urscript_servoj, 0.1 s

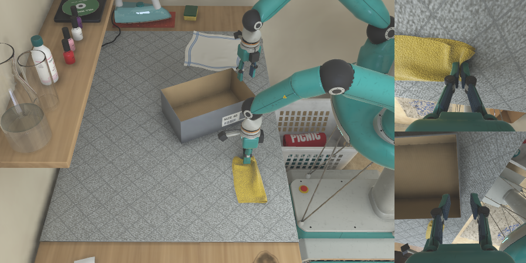R joints -11 44 88 -24 54 91, 548 -128 157, 0 0 -100, -90 -43 0, 40. L joints -3 59 86 -37 42 35, 557 166 17, 0 7 -100, 6 -100 -7, 3. Torso joints 536. Camera 738 1081 1151, 0 -68 -74, -100 0 1
servoj([-0.1879, 0.7703, 1.5282, -0.4225, 0.9509, 1.5849]) # right
rq_move(150) # right
servoj([-0.0462, 1.0312, 1.5013, -0.6452, 0.7402, 0.6135]) # left
rq_move(246) # left
set_torso([0.536])

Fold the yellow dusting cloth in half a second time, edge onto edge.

servoj([-0.1890, 0.7685, 1.5302, -0.4235, 0.9505, 1.5865]) # right
servoj([-0.0303, 0.9731, 1.5232, -0.5828, 0.7471, 0.5389]) # left
rq_move(255) # left
